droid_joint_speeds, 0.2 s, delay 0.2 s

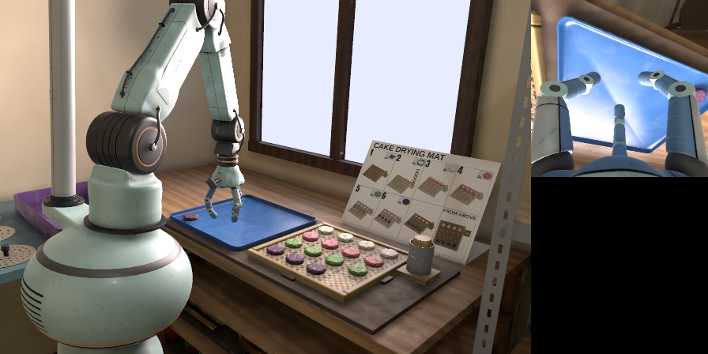R joints -20 31 125 -5 20 -55, 364 139 884, 0 0 -100, 17 99 0, 60, tips 0 -38 147, 33 19 147, -33 19 146. Torso joints 315. Base. Camera -440 -858 1349, 67 70 -26, 73 -69 2

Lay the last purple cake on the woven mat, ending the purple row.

[-0.50, 0.21, -0.42, -0.05, 0.23, 0.53, 0.58, 0.000, 0.000, 0.000, 0.000, 0.000, 0.000, 0.000, 0.000, 0.000, 0.000, 0.000, 0.000, 0.00]
